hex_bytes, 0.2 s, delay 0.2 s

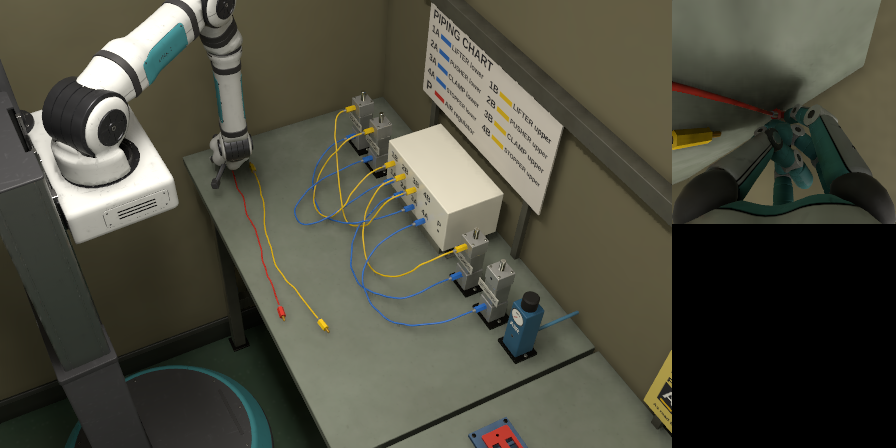R -299 1376 1561, -22 69 69, -21 -72 66, 24, tips 0 32 90, 10 -1 145, -3 -11 124, 8 -14 107, -10 -1 145. Base. Camera 1398, 0 73 68, 100 0 0

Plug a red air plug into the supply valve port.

7077716538047AB84ECF1800800800800800800800800800800800800800800800800800800
